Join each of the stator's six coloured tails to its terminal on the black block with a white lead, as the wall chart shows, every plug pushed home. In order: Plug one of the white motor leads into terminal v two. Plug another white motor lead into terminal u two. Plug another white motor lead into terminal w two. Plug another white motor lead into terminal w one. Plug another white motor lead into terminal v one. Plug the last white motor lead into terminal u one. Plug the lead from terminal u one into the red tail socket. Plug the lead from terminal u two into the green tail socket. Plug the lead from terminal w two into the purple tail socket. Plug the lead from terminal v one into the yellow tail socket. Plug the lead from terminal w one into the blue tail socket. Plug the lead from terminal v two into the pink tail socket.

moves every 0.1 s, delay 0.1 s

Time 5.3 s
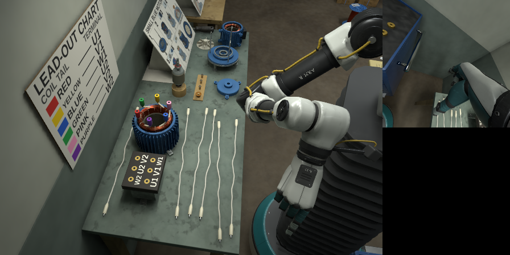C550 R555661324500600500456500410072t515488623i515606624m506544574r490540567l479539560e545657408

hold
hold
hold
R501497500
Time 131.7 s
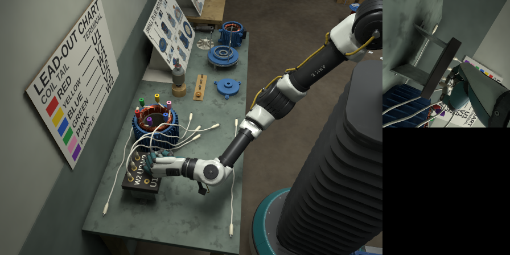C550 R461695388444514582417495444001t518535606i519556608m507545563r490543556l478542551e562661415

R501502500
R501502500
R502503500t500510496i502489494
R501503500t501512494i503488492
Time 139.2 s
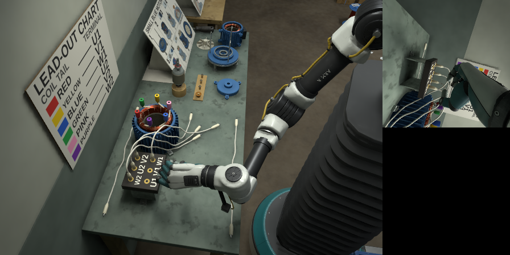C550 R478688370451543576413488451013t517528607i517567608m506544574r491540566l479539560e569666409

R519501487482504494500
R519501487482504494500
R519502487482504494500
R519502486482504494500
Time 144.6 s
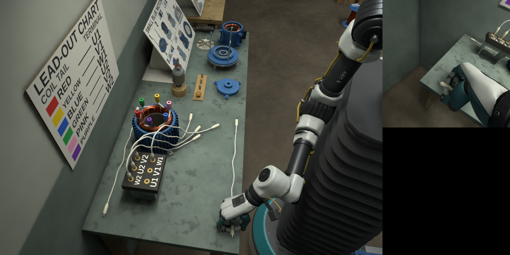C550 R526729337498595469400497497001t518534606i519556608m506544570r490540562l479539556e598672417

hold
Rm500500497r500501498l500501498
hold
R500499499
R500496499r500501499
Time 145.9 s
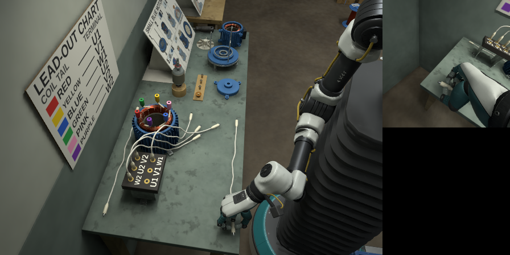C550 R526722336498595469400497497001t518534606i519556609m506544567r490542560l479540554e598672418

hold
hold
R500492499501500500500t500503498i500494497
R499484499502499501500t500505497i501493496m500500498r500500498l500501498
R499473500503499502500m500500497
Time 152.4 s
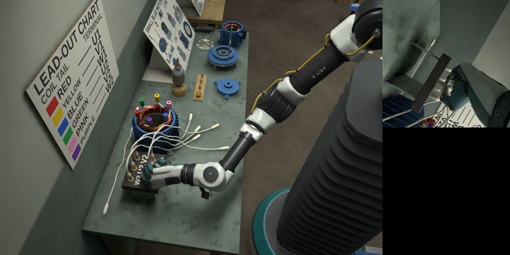C550 R460695378437517576423503436000t518534606i519555609m506545562r490543556l478542551e562662411

hold
hold
hold
R501499500t500508495i502492495m500500501
R502500499t500509495i502491495
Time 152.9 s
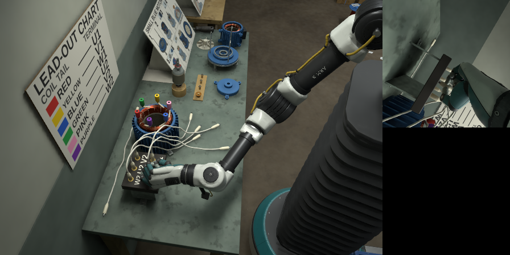C550 R460695378437517576424503436000t518534606i519555609m506545562r490543556l478542551e562662411

R502501499
R502502499
R501503500
R501504500t502509495i501490494
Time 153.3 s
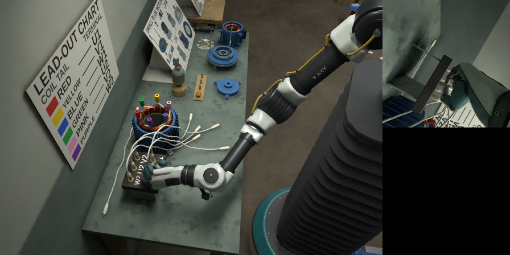C550 R460696377437517576424503436000t517535606i520555609m506545563r490543556l478542551e562662411

R501505501t503511494i502488493
R502506501t503513493i502487492
R502505500t502515491i503485490
Rt503517490i504483489
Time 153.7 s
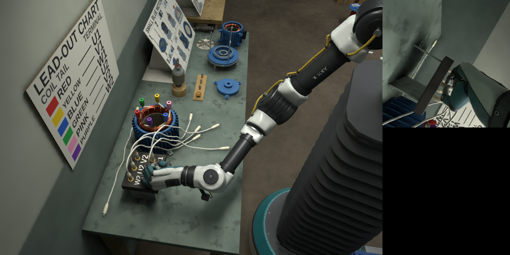C550 R460697377437517576424503436000t517535606i519555609m506545563r490543556l478542551e562662410

R502504501501500499500t504518489i504482487
hold
hold
hold
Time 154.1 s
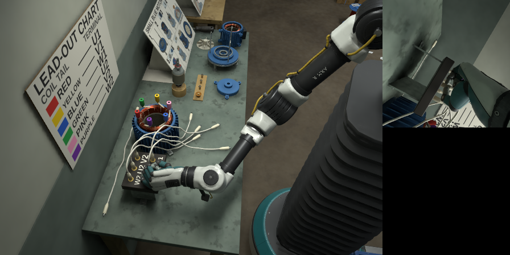C550 R460697377437517576424503436000t516535606i519555609m506545563r490543556l478542551e562662409

R502505501t505520487i505480485
Rt505521486i505479484
R502507501
R502508501
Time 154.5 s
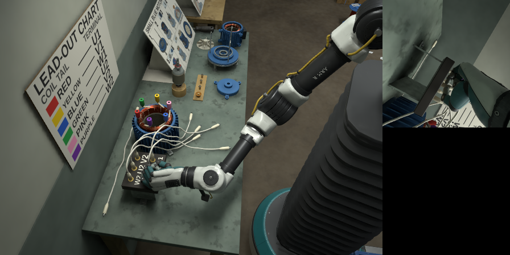C550 R460697377437517576424503436000t516535606i519555609m506545563r490543556l478542551e562662409

R502509501
R502510501
R502511501
R502511501
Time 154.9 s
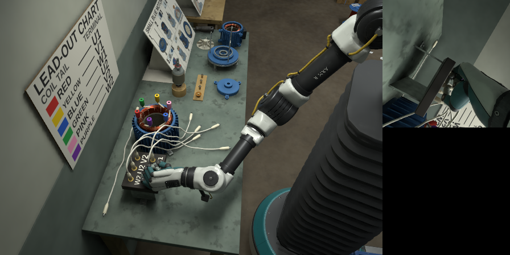C550 R460698377437517576424503436000t515536606i519555609m506545563r490543556l478542551e562662409

R502511501
R502509501
hold
hold
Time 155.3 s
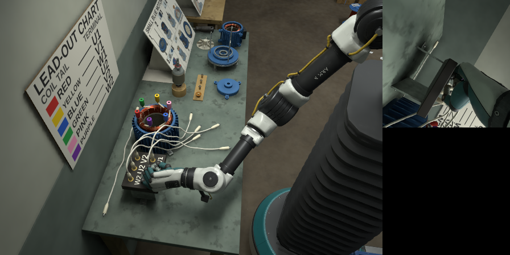C550 R460699377437517576424503436000t515536606i519555609m506545563r490543556l478542551e562662408

R503507500
R503505500
R502502500
R502500500
R502498500
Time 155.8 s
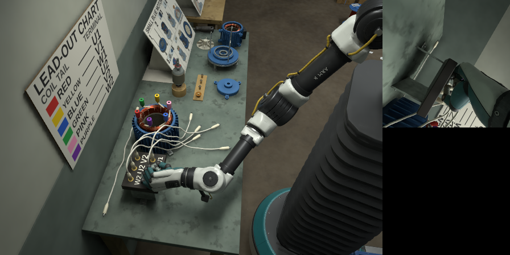C550 R460699377437517576424503436000t515536606i519555609m506545563r490543556l478542551e562662408

R502496500
hold
hold
Rt502517490i504482487m500500499r499501499
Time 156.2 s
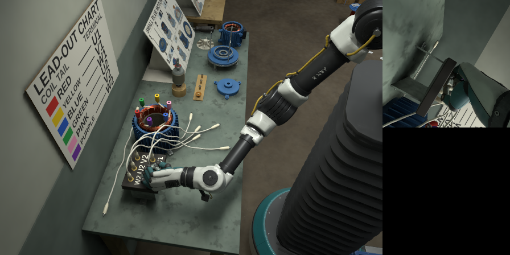C550 R460699377437518576424504436000t517536606i519555609m506545563r490543556l478542551e562662409

Rt501513492i503486490m500501498r499501498l500501499
Rt501511493i503487491m500501499
R502497500t502515491i504484488r500500499
R502495500t502517490i504482487l501499500
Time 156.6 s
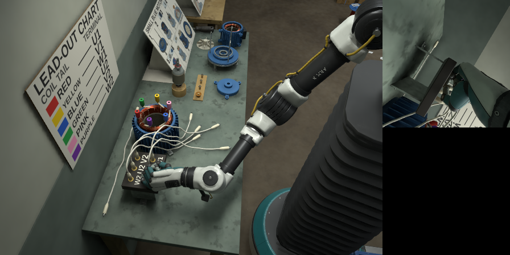C550 R460699377437517576424504436000t517535606i519555609m506546561r489544555l478543550e562662409

Rt502519488i504480485m500499501r500500501
Rt502521486i505479483
Rl500500501
R502495500
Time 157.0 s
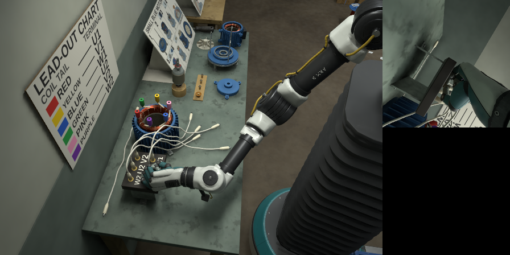C550 R460698377437517576424504436000t517535606i519555609m506545562r490543556l478542550e562662410

hold
Rt502519487i505480484
Rt501517490i504482487
R502496500t501515491i504483488
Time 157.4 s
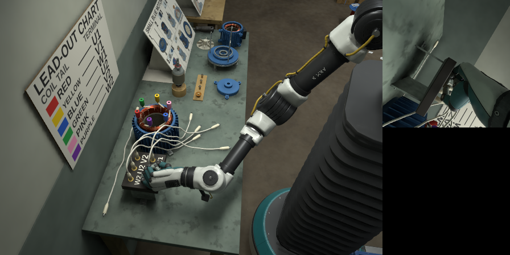C550 R460698378437517576423504436000t517536606i519555609m506545562r490544556l478542551e562662410

R502497500t500514492i503485489
R501498500t500510494i502488492
Rt500504498i501496498
Rt500499500i498500500
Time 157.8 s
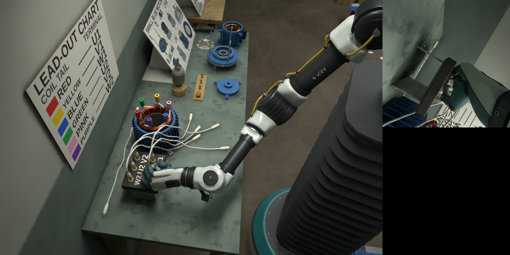C550 R460698377437517576423504436000t517535606i520555609m506545562r490544556l478542551e562662409

Rt500497500i497503499
Rt501495501i499504499
R501498500t500489501i499512498m500499505r500498503l501498502
Rt500494500i499509499m500499506r500499503l500499503
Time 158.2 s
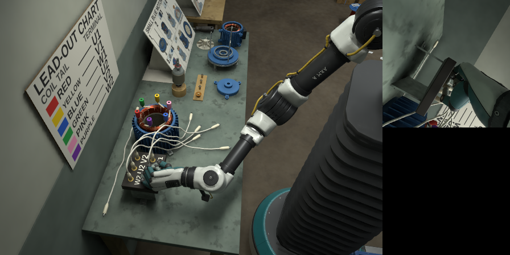C550 R460698377437517576424504436004t517532606i518559609m506545562r490544556l478542551e562662409

Rt499498500m500500507r500499505l501498505
R501498499t500502500i499500500m500500506r500499503
R503497497i500499500m500500505r501497504
R505495494r500498504l500500502
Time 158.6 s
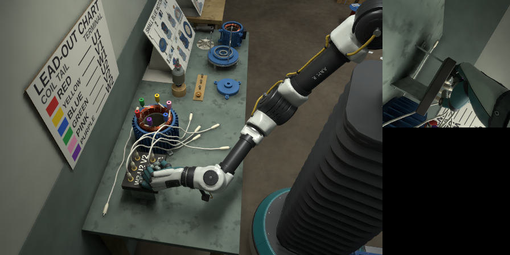C550 R460698377437517576424504436014t517526607i517567608m506544571r490542561l478539556e562662409

R508492491m500500502r500499503
R510489488r500500502l500500502
R512487486
R512485486r500501501l501500502
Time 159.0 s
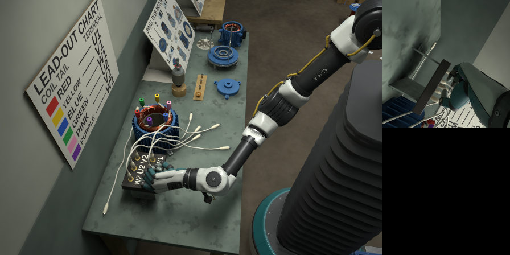C550 R462696374437517576424504436013t518527607i517567608m506544574r490540565l478539558e563663409

R511482488
R509479490
R508480491
R507483491
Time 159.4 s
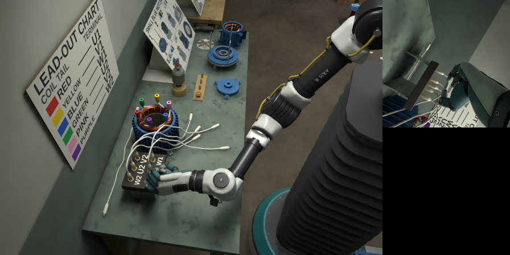C550 R466690369437517576424504436012t517527607i517567608m506544574r490540566l479539560e565664408

R506487493
R504491496
R502495499
hold
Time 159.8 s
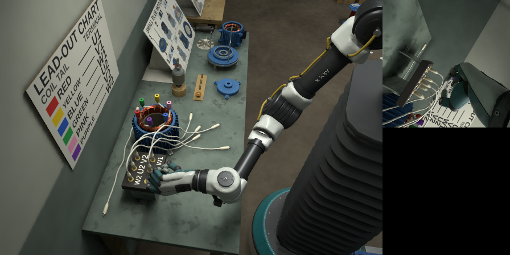C550 R468685367437517576424504436012t517527607i517567608m506544574r490540566l479539560e565664407

R501498500
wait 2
R502497498498501501500
R502496496495504501500
R502495494492507501500
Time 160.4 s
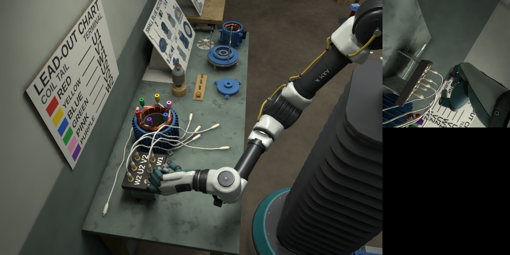C550 R468685367437518576423503436012t517527607i517567608m506544574r490540566l479539560e566664407

R502494492489509502500
R502493491487511502500
R502492489486512502500
R502491489485512502500
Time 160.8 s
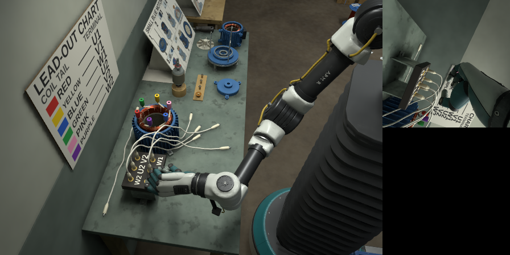C550 R469683364446527580416493445012t517527607i517567608m506544574r490540566l479539560e565663400

R502492490485512502500t500499500i500501500
R502491490486513503500
R503492491486513502500
R503491490485512502500
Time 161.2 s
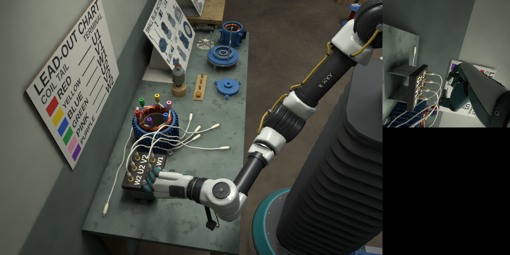C550 R470681360459542581409481463013t517527607i517567608m506544574r490540566l479539560e563661391

R503491491485512502500
R502491491485513503500
R503492492486513502500
R503492492486512502500
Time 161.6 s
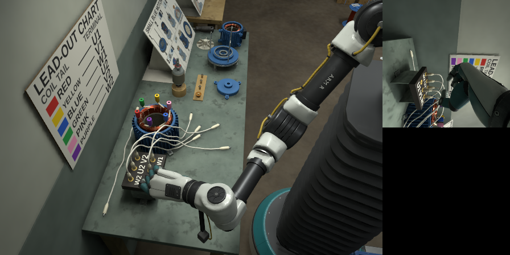C550 R471679356471557576405473484014t517527607i517568608m506544574r490540566l479539560e561658383

R503493492485512502500t500499500
R501493493485512503500
R499494494485512502500
R497495497486513502500
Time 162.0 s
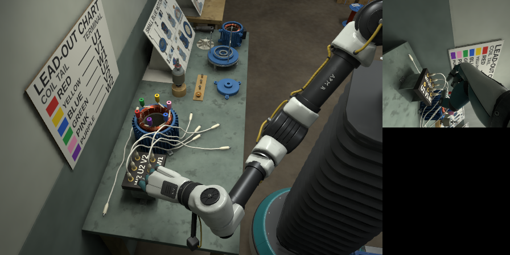C550 R472678352481571567405469506014t517526607i517568608m506544574r490540566l479539560e559654377

R496495498486513502500i500501500
R495497499485513503500
R495497499485512503500
R495497499485512502500
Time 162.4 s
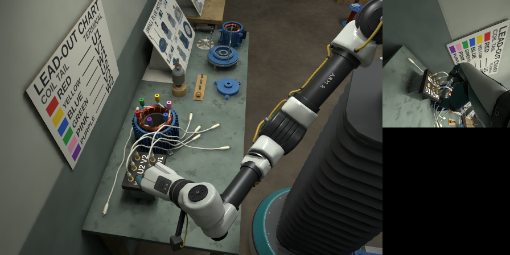C550 R470677350490583554409470529015t517526607i517568608m506544574r490540566l479539560e555650374

R495497499485512502500t500499500
R495497499485512502500
R496497500485512502500
R495496500485513502500
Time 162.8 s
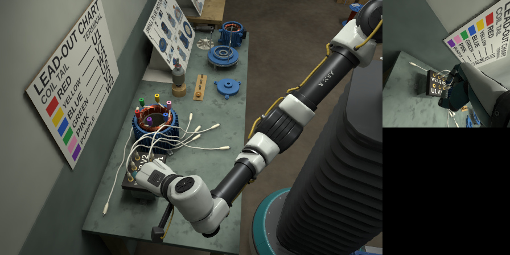C550 R468678349495593537417475549016t517525607i517569608m506544574r490540566l479539560e552646372

R495497500485513502500i500501500
R495497499486512503500
R496497500486512503500
R497497500487511502500
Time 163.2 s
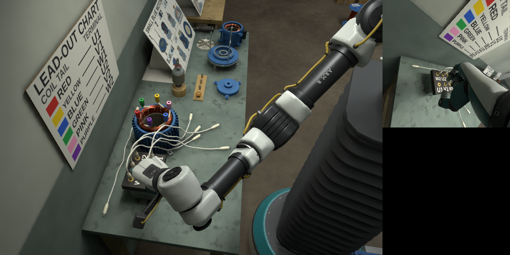C550 R465678348497598518427485567016t517525607i517569608m506544574r490540566l479539560e548643373

R498498500488510501500
R498498500491507501500
R500498500495504501500
R501498500497502501500
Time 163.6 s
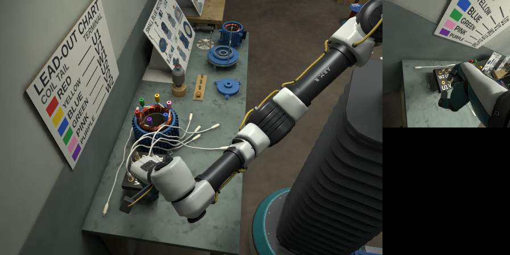C550 R464678347496600503437495578016t517525607i517569608m506544574r490540566l479539560e546642374

hold
hold
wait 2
R502498502
hold
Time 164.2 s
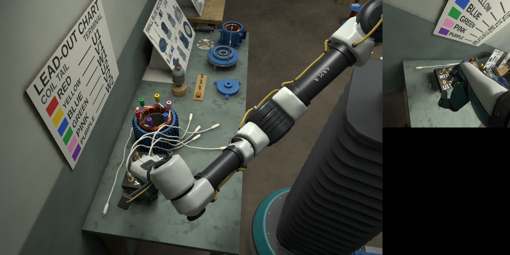C550 R463678347495600501439497579016t517525607i517569608m506544574r490540566l479539560e546642375

hold
hold
B501499500
B504492500
B511480500
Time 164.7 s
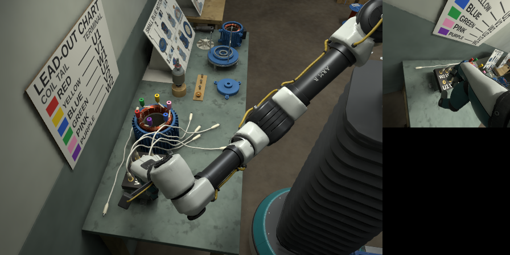C550 R464678347495600501439497579016t517525607i517569608m506544574r490540566l479539560e546642375

B518467501
B524457501
B526454501
B525455501
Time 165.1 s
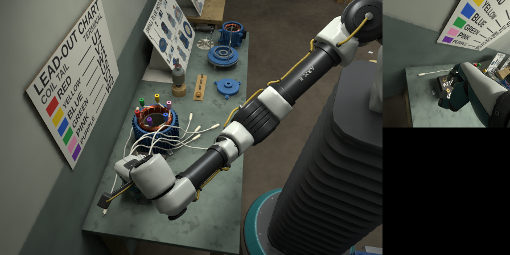C550 R450677347495600500439497579016t517525607i517569608m506544574r490540566l479539560e531642374

B520463501
B514474500
B507488500
hold
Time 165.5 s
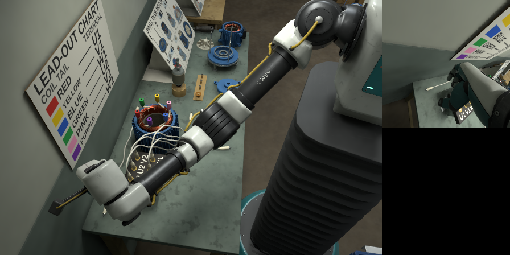C550 R429679345496600501439497579016t517525607i517569608m506544574r490540566l479539560e513643374

hold
hold
hold
hold
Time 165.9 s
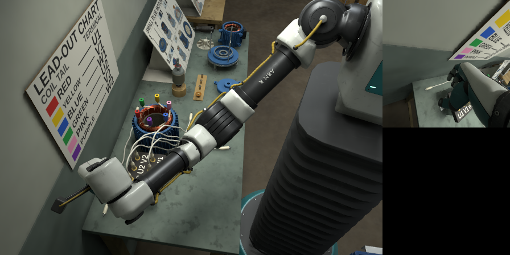C550 R431677345495600500438496579016t517525607i517569608m506544574r490540566l479539560e513643373

hold
hold
hold
hold
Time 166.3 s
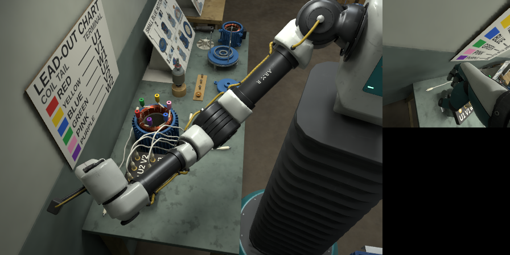C550 R429678345496600501439497579016t517525607i517569608m506544574r490540566l479539560e512642373

hold
hold
R501502501e499502500
R501508501e499508500
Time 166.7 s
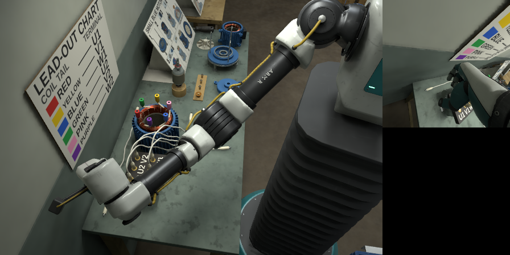C550 R430678345495600501439497579016t517525607i517569608m506544574r490540566l479539560e512642373

R502516501e499516500
R502522500e499522500
R502526500e499525500
R501525501e499525500
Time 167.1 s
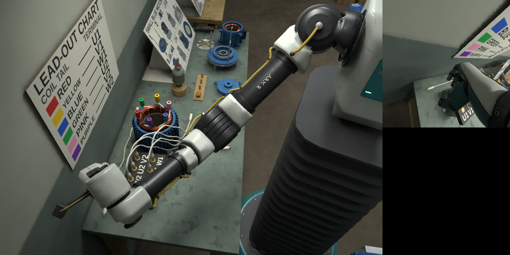C550 R430683345495600501439497579016t517525607i517569608m506544574r490540566l479539560e513648373

R501522501e498524500
R501519501e498523500
R502518500e498523500
R502519501e498523500
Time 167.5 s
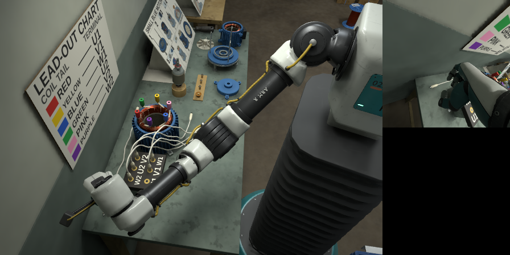C550 R430695345495600501439497579016t517525607i517569608m506544574r490540566l479539560e512658373

R502520501e498523500
R501518501e498522500
R501517500e497522500
R501515500e497523500
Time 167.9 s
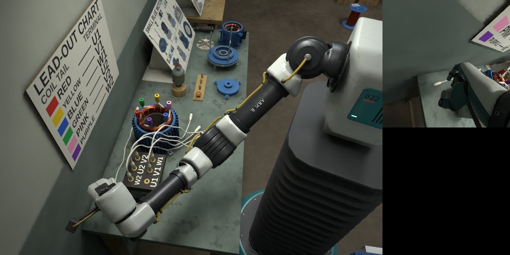C550 R430702345495600501439497579016t517525607i517569608m506544574r490540566l479539560e512667374

R501510501e496520501
R501502501
hold
hold
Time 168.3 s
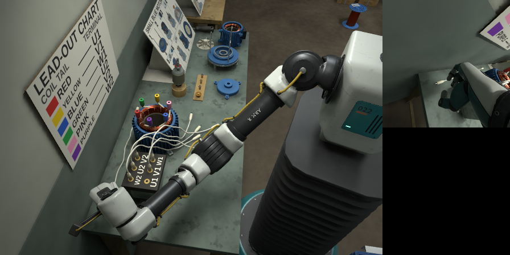C550 R430708345495600501438497579016t517525607i517569608m506544574r490540566l479539560e511676374

hold
hold
hold
R500502502
